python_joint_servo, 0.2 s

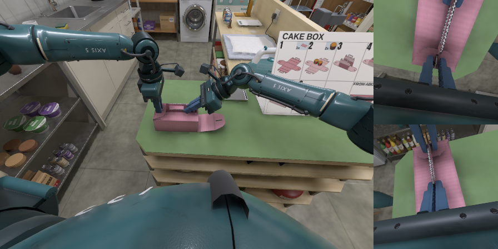R joints 78 19 -88 76 -60 51 -58, 493 91 956, -13 76 -64, 99 17 0, 3. L joints 102 43 -108 99 -82 76 -27, 476 192 959, 1 -4 -100, -99 -16 0, 12. Torso joints 406. Base. Head 12 49. Camera 105 15 1330, 64 13 -76, 20 -98 0
right.servo_j([1.356, 0.323, -1.535, 1.327, -1.051, 0.899, -1.013])
right.gripper.move(0.003)
left.servo_j([1.776, 0.753, -1.892, 1.731, -1.433, 1.334, -0.471])
left.gripper.move(0.012)
torso.move(0.406)
base.move(0.000, 0.000, 0.000)
head.move(0.201, 0.861)

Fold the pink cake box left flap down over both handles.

right.servo_j([1.363, 0.331, -1.533, 1.335, -1.050, 0.905, -1.008])
right.gripper.move(0.013)
left.servo_j([1.743, 0.844, -1.842, 1.756, -1.386, 1.249, -0.543])
head.move(0.202, 0.861)
